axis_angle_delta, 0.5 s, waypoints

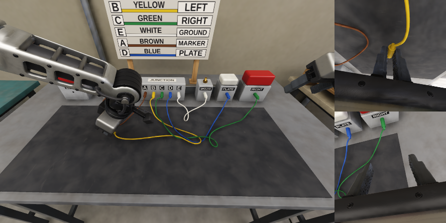R 449 -384 172, 50 -1 -86, -2 -100 0, 66. L 404 187 44, 14 48 -87, -96 29 0, 12. Base. Head 0 43. Camera 123 0 387, 73 0 -68, 0 -100 0

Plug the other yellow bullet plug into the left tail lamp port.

left position: 0.5 1.1 0.6; rotation: -0.02 0.00 -1.00 2.6; gripper: 0.0
